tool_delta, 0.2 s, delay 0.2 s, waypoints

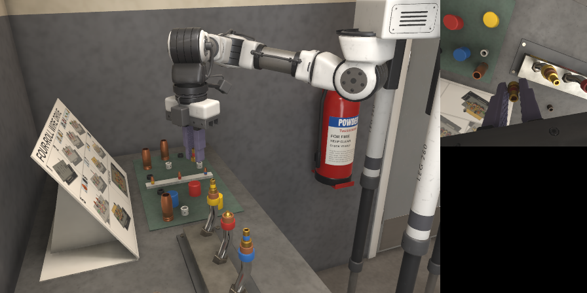R -63 300 688, 0 100 1, 78 0 -63, 16. Base. Camera 494, -1 38 92, 100 3 0

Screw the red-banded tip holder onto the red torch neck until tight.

R455591505499499470493 B500500500
